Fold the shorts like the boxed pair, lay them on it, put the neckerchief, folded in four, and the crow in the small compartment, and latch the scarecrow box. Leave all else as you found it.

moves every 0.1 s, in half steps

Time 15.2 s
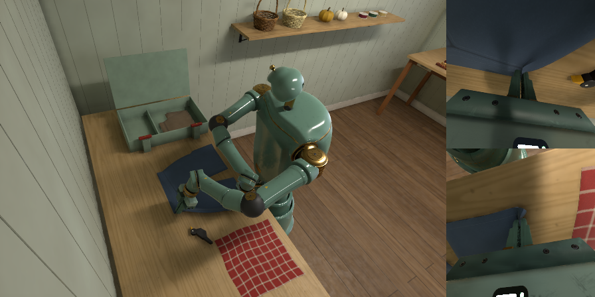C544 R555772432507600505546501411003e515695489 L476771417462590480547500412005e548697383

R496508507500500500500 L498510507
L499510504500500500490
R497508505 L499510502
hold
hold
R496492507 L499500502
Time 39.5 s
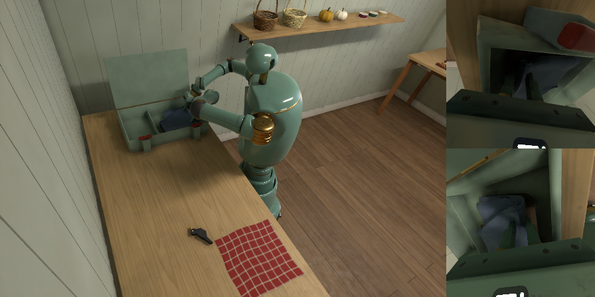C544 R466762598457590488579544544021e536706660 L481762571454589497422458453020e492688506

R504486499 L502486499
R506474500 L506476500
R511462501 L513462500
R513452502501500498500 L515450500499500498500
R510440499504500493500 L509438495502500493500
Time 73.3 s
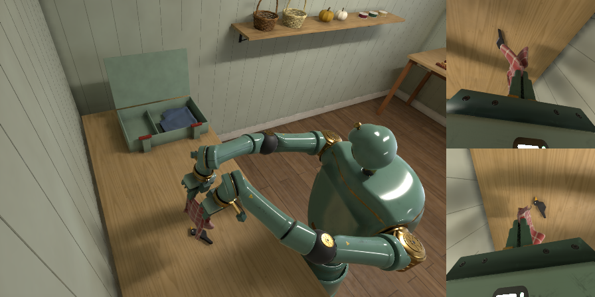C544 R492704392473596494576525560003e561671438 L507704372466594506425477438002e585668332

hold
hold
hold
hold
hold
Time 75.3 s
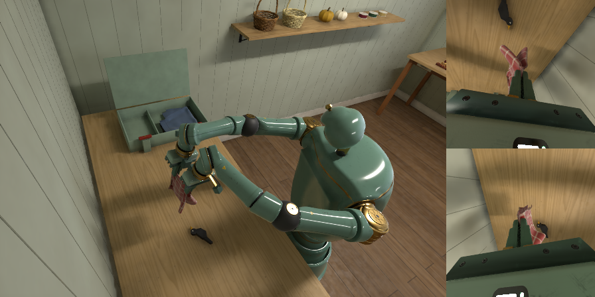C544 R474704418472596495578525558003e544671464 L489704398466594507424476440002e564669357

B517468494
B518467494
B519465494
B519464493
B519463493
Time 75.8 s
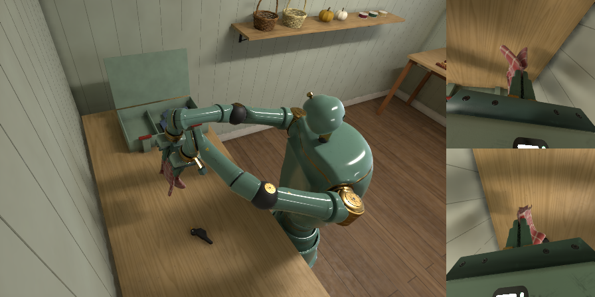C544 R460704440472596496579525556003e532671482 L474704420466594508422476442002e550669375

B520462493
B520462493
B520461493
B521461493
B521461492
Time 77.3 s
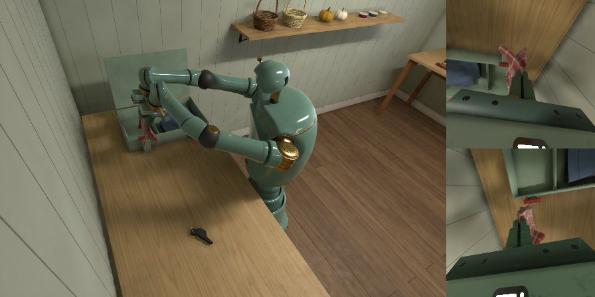C544 R420704511472596498583525549003e495671548 L433704490467594510418476448002e505669440

B517468494
B516469494
B516471495
B515473495
B513475495
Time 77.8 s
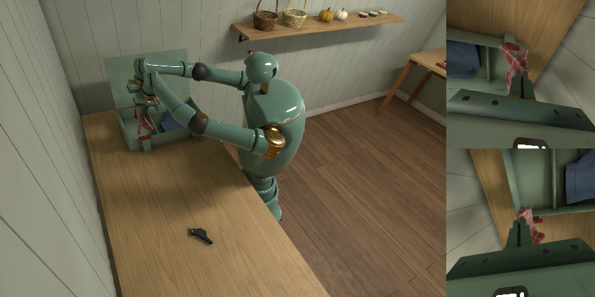C544 R410704531472596499584525548003e486671565 L423704509467594511417476450002e494669457

B512476496
B512478496
B511480496
B509483497
B508485497
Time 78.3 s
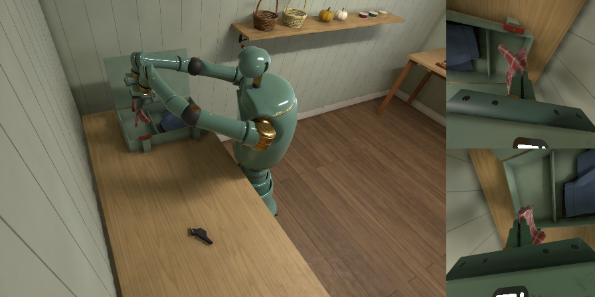C544 R404704544472596499585525546003e480671578 L416704523467594511416477451002e486669470

B507487497
B506489498
B505491499
B503494499
B502497499
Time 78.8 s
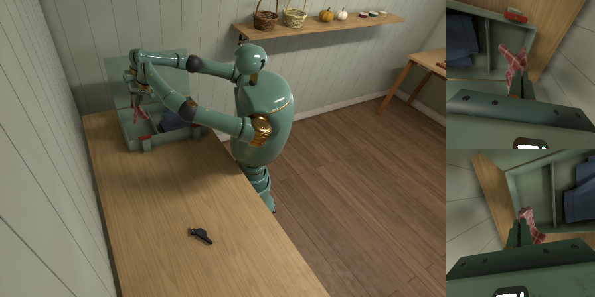C544 R401704551472596499585525546003e478671584 L413704529467594512416477452002e483669476

hold
hold
hold
hold
R502498499500500500500 L502498499
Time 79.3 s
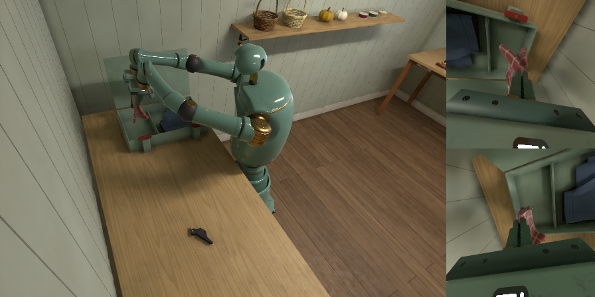C544 R401704551472596499585525546003e477671584 L413704530467594512415476452002e482669476

hold
hold
hold
hold
hold
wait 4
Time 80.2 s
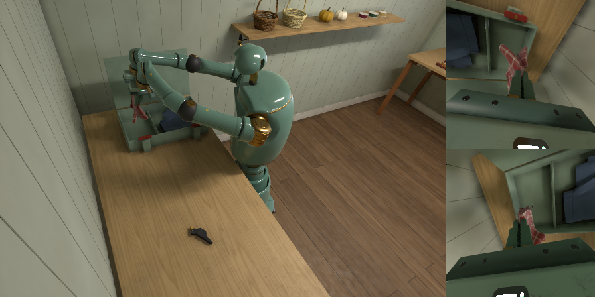C544 R401704551472596499585525546003e477671584 L412704529467594512415476452002e482669476

R493510498497500505500 L495510497499500504500
R482524495495498510500 L484524494495498510500
R468544491492498517500 L470544490490496517500
R459560487488496524500 L459558489488494524500
R454568484487496527500 L456566486489494528500
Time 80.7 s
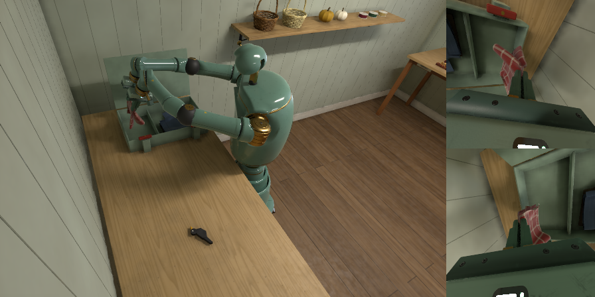C544 R395713549462592493581537546003e476678589 L406713527457590505420464452002e481673475

R454568484487496527500 L458568485489496528500
R460570485486496525500 L464568485488496524500
R467572487488498524500 L469568486490496522500
R476570490491500519500 L478568490491498519500
R486568494494498514500 L488568493494498514500
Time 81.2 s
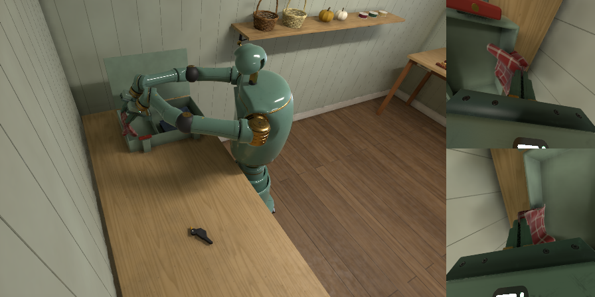C544 R384734545443580483570558542003e476692594 L397734524438578494432443454002e480684475

R498564501496498509500 L499564498e501526502
R513558509499500502500e505528526 L514558506
R527550515501502496500e505518530 L529550514503502495500
R539546520505502490500 L541544519505502490500
R544544523507500488500 L544542523507502488500
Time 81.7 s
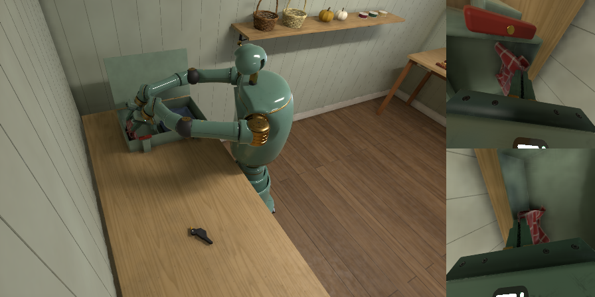C544 R390748548445582484571556543003e477699601 L403748527440580496430446453002e480690474

R545542524508500485500 L544542523506502486500
R543542525508502485500 L542540523506502486500
R542540523508502485500 L542540521506502486500
R540538522506502486500 L539538520506502486500
R537538520506500486500 L539538518507502488500
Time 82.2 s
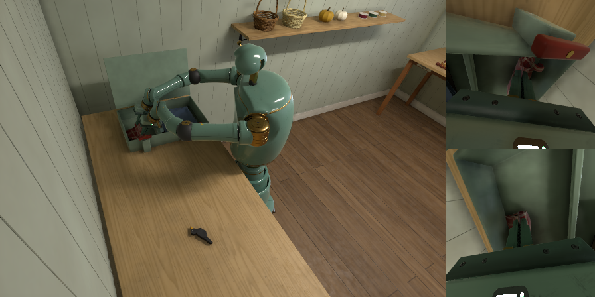C544 R400758553454588489577545545003e479703607 L412758532450587502424457452002e481696474

R535538521508500485500 L537538518509502487500
R535536519509500487500 L534536515507502488500
R527528515507502490500 L526526511505502490500
R519518509504502493500 L519516509504500493500
R509508504 L511508503
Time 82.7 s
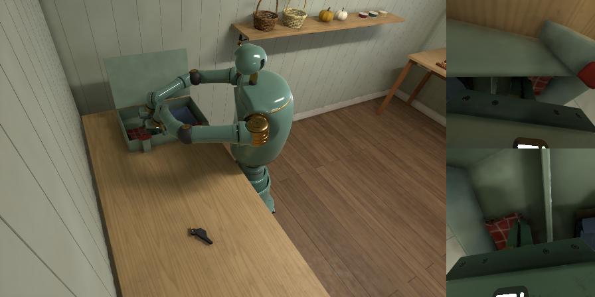C544 R408767557464593494581535547003e480706609 L420767536459591507419467450002e481700474

hold
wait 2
R501498502
R501498502502500499504 L500498500500500500514
R502498501 L502496499499500498505
R502498501501500498512 L504496499501502498510
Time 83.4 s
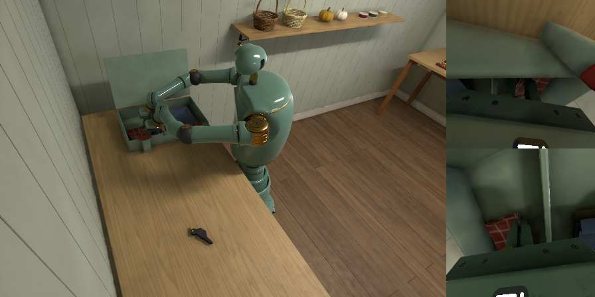C544 R408767558465593495582534547004e480706609 L421767536460591507419468450011e481701474

R504496501501500496500 L502496501503502497500
R507492502504500493504 L507492504504500493504
R512484505507502488500 L512486507505502488500
R514470506508502485500 L516470506506502486500
R516452504508500483500 L517452501508502483500
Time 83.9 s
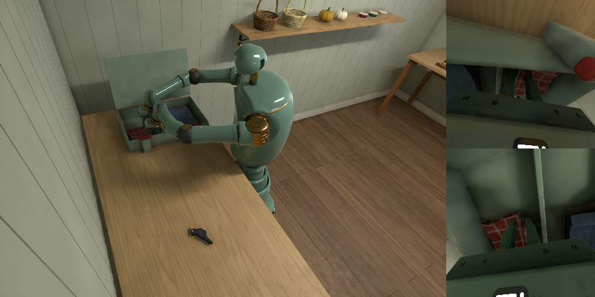C544 R410764559473596499585524548020e479703607 L423764537467594512416477450020e481699473

R516428499504500486500e492452494 L517430495504502486500
R513406496499500490500 L517410487501500489500
R513396496498500492500 L520400477498500492500e497434474
R515402494498502494500 L523404472496500495500
R517414495499504496500 L526420461498498494500
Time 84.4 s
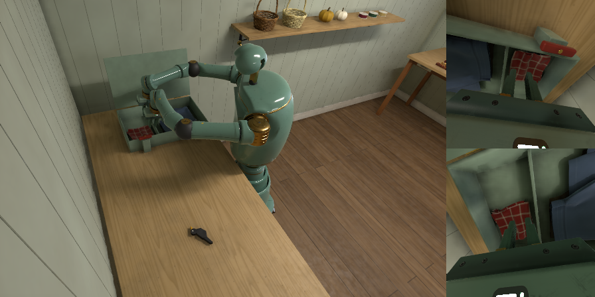C544 R413743558481598500586517548020e477689607 L427743534475596513414485451020e480685466

R522432496499506496500 L534444444498494494500
R528450496499510496505 L543468425498492494506
R535464498501512498500 L549488411499490496500
R537472500502512499500 L553500403501490496500
R539476499502514499500 L555504403501490496500
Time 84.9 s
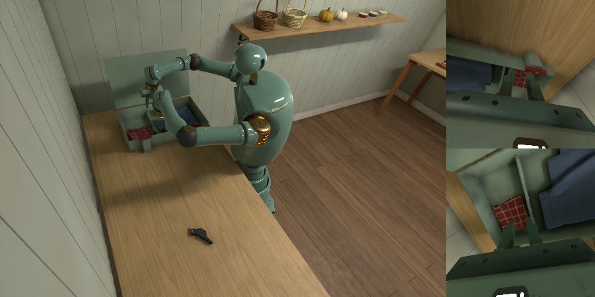C544 R420729557483599501590515541025e478681611 L437733516478597511417487445026e485679444

R537476500501514498504 L557506402501490496506
R538476501501514498500 L556508400499490496500
R538474501502514499500 L556506400498490494500
R537474500502514499500 L556504400500490494500
R537474500501514498505 L556504400501488496506
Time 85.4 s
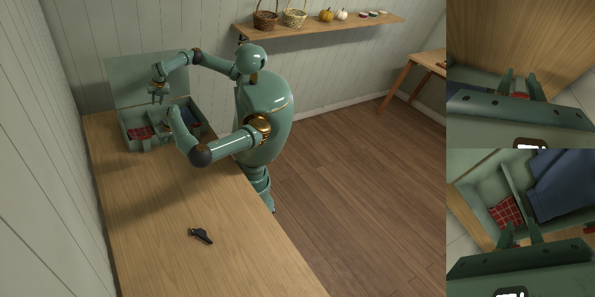C544 R431721558483598505595515528029e480674615 L453734487480597510423491437032e500679419

R537476500501514498500 L554506401499488496500
R540476501500514500500 L554506401499490496500
R540476501500514500500 L556506400501490496500
R537476500501514498505 L558506400501490496507
R537476498501514498500 L557506402499490496500
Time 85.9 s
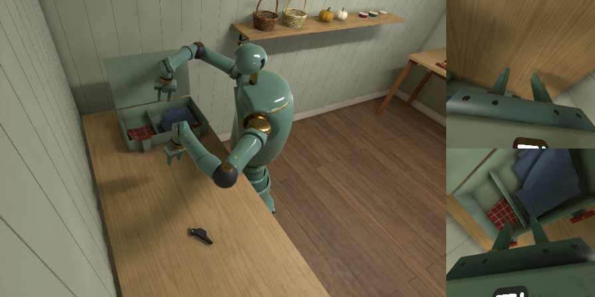C544 R441715558485599508598514515039e483666617 L468736461481598510429493430045e525682400

R537476500502514499500 L555506403499490496500
R538476501502514499500 L555504403500488494500
R538476501501512498505 L554504401501488496506
R537476500501512498500 L554506401499490496500
R537474500502514499500 L554506401499490496500
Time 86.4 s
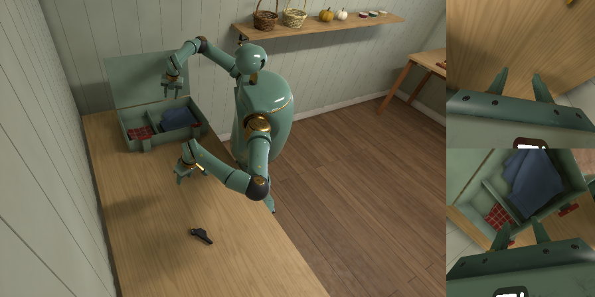C544 R451709558487599511599513503044e486658619 L482737435483598509436496424051e553686393

R537474500502514499500 L554506401499490496500
R537476500501514498505 L554504401501488496507e585518504
R537476500501514498500 L552504401501488496500e578520509
R537476500502514499506 L552504401499490496500e568516511
R537474500502514499500 L552502401499490496500e560510514
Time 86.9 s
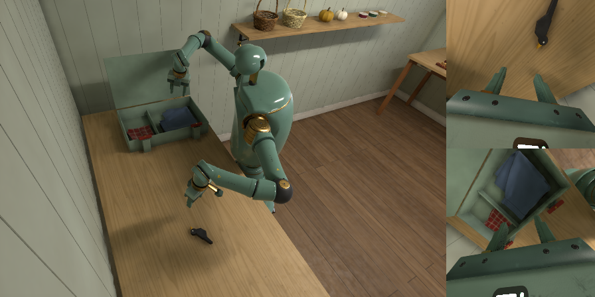C544 R460703558489598513599513491055e490649619 L495738411485599508443498418058e575690395

R538476501502514499500 L555504403499490496507e550510515
R536476502502514499500 L553506403499490496500e541510513
R532478501499512498500 L545504418499490498500
R525484499499508498500 L535500440499492498500
R515492500 L523500464
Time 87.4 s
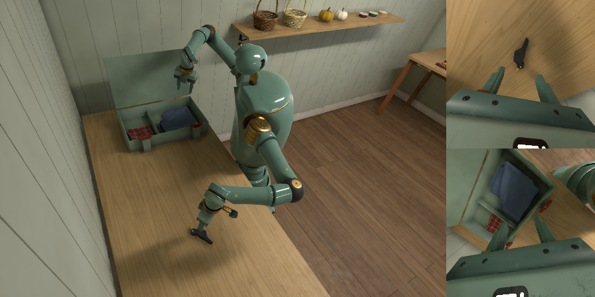C544 R470697558491598515597513479055e495643619 L509739386487599508450500413065e586692398

L508500483
hold
hold
hold
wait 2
R501500502 L499498502
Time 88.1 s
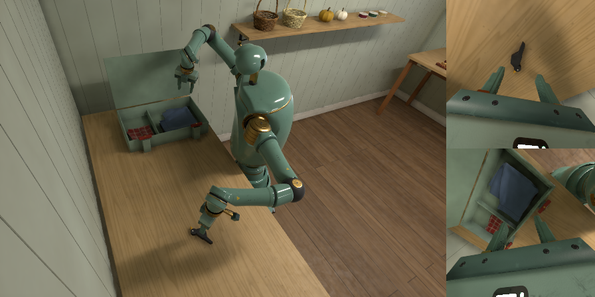C544 R470696558491598516597512478055e495642619 L510739384487599507451500413065e586692398

hold
hold
L500500500
hold
L500502500
L499512504
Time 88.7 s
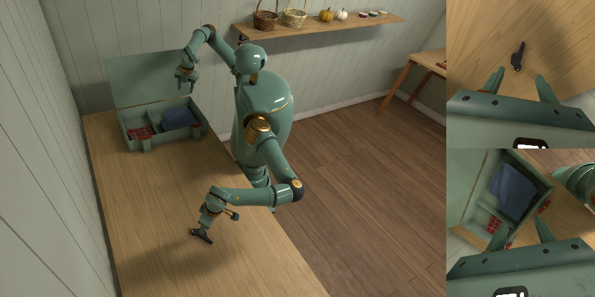C544 R470697558491598516597512478055e495642619 L509740384487599507451500413065e586692398

L496530509
L495556518e500514500
L492576523e496518499
L490582524e493514498
L492578521e491508496
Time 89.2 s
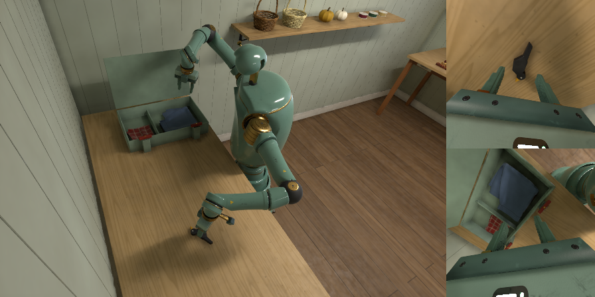C544 R470697558491598516597512479055e495642619 L507758389488599507451500413065e585695398

Re500498500 L494562514e489506497
L496548507e489506497
L497540505
L497536503
L496526501
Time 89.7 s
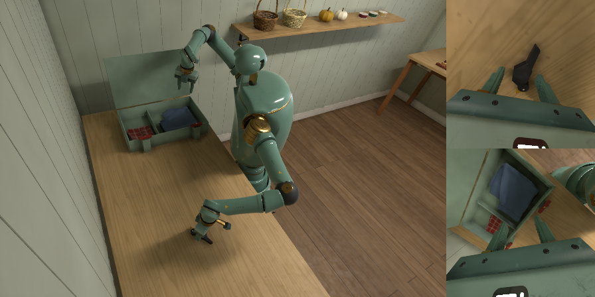C544 R470697558491598516597512478055e495642619 L506770391488599507451500413065e581696397

L499518502
hold
hold
hold
L502500499500500500491
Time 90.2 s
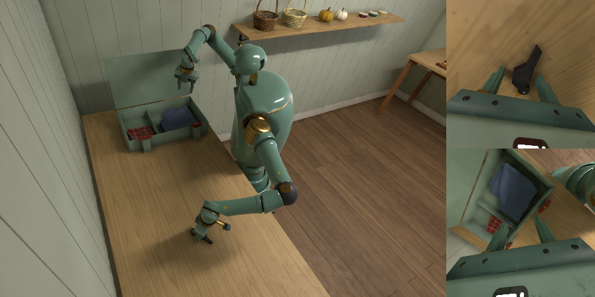C544 R470697558491598516597512478055e495642619 L506771391487599507451500413064e580695396

hold
L500498500
hold
L501498502500500500482
L501500502
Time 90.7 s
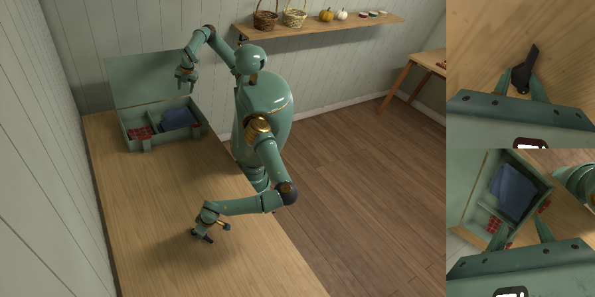C544 R470697558491598516597512478055e495642619 L506771391488599507451500413038e580695396

hold
hold
L500500500500500500482
hold
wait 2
L500496500
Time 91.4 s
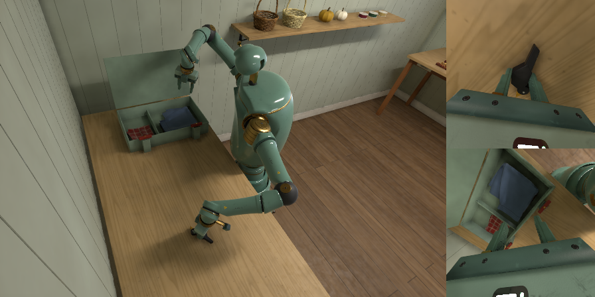C544 R470697558491598516597512478055e495642619 L506772391488599507451500413035e580695396

L502484499
L502466501
L501440502e514500504
L500420506e513500502
L497410518e509492502
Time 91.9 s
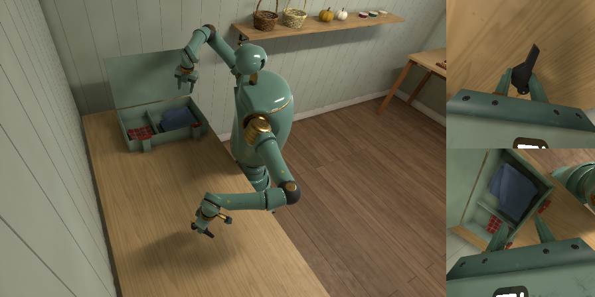C544 R470697558491598516597512478055e495642619 L506757392487599507451500413035e583695397

Re500500500 L495410533e502486499
L495408547e496482499
L495414554e491486496
L494430545
L499452532
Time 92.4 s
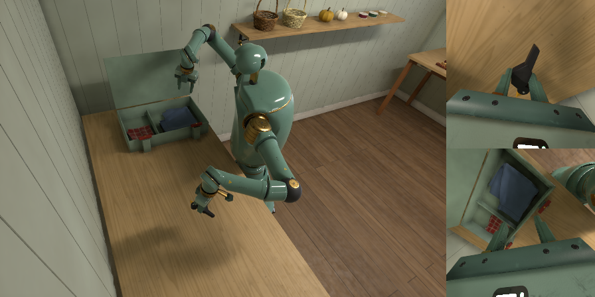C544 R470696558491598516597512478055e495642619 L504737402487599506451499413035e583691397

L499476517
hold
hold
hold
B501499500
B504492502
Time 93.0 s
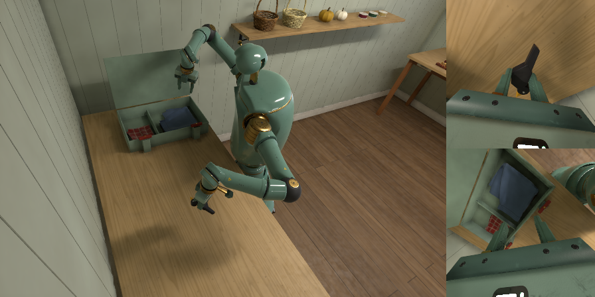C544 R470696558491598516597512478055e495642619 L504734404488599507451500413035e582690396

L501498502 B510479506
R498500507500502500500 B516468509
B519465510
B517468510
B511479507
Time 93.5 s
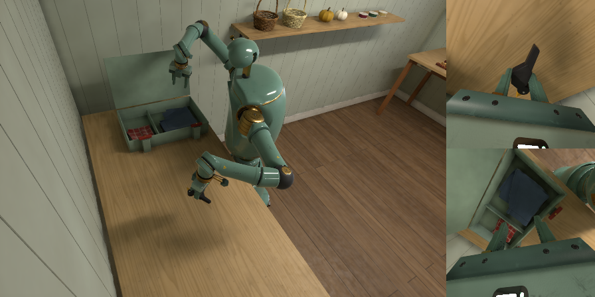C544 R460697570491598516597512481055e484642631 L499734418488599506453500412035e577690411

hold
hold
hold
hold
hold
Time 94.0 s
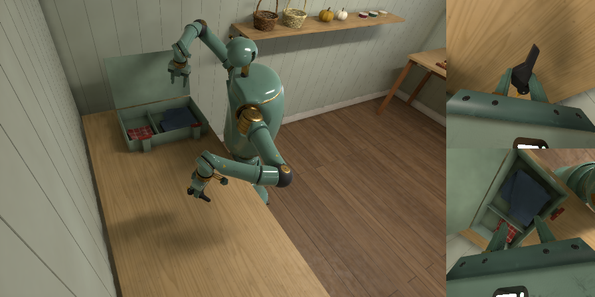C544 R459696571491598516597512481055e483642632 L499734419487599507454500411035e577690413

hold
hold
L488500516500496500500
L471498538500492500500
L452496564500486500500
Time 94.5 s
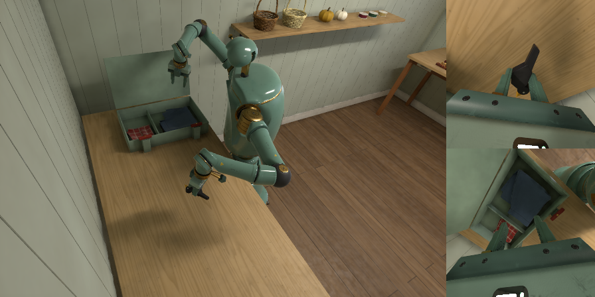C544 R459696571491598516597512481055e483642632 L497734421487599506456500410035e574689412

L439498584502480501500
L430498595502478501500
L427496598502478501500
L427496598501478504500
L429496598501478504500
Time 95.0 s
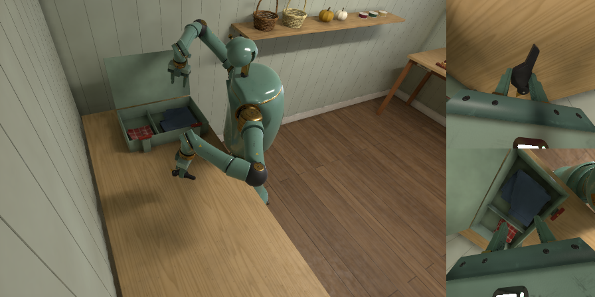C544 R459696571491598516597512481055e483642632 L478734447486599504475500403035e548685409

L429496600502478501500e378484517
L427498600502478501500e375478530
L425496599501478504500
L427496598503478503500
L427496598503478503500
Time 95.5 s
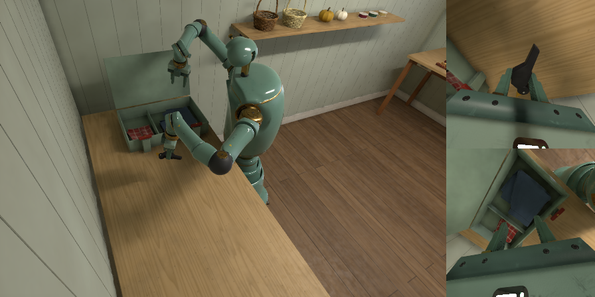C544 R459696571491598516597512481055e483641632 L458733473484599502496502400035e514681418

L426496597501478502500
L426494597501478502500
L426494597503478503500
L426494597503478503500
L426496597501478504500
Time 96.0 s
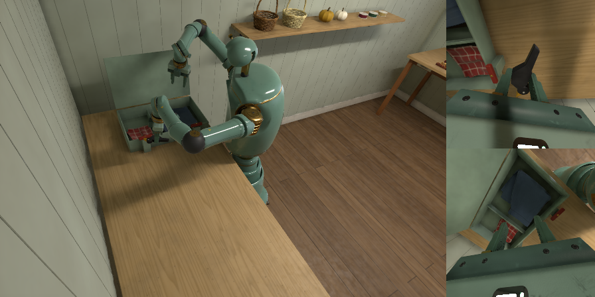C544 R459696571491598516597512481055e483641632 L438733500484599500516503401035e489677440

L424496597501478504500
L424496597501478504500
L426496597501478504500
L426496595501478504500
L430504587503480503500
